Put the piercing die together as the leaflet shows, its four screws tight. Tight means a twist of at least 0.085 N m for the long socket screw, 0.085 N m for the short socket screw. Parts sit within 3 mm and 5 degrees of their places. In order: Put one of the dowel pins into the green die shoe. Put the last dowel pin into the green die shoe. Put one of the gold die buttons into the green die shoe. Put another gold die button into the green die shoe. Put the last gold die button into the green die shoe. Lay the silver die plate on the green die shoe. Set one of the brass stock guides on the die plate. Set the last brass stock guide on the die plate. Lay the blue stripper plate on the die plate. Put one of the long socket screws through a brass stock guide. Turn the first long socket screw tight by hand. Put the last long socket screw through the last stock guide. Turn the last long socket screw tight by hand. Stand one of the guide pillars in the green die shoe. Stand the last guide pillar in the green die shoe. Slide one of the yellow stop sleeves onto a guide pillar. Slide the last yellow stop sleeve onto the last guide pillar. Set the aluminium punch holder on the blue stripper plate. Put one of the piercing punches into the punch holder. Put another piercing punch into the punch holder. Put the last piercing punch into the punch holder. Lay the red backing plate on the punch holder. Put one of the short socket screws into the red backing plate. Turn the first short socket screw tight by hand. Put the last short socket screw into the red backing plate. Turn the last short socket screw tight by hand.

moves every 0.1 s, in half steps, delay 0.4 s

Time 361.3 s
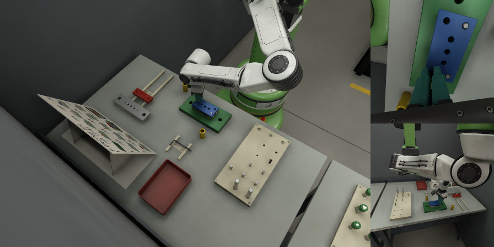C558 R499732428500600500456500410008e557637381

R501498502500608500500e443446502
R501498502500608500500e455460503
R501498502500608500500e478478502
R501498502500608500500e491492501
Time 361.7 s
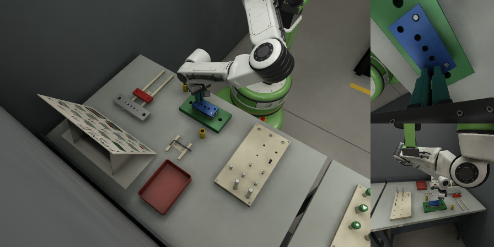C558 R499732428500600500405500469008e546626379

R501498502500610500500e500500500
R501498502500610500500e506502499
R501498502500608500500e500498500
R501498502500608500500e494494501
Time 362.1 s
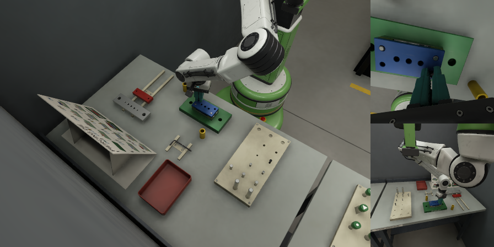C558 R499732428500600500412500547008e539620380

R501498502500600500510e503504501
R501498502500564500508e511508498
hold
hold
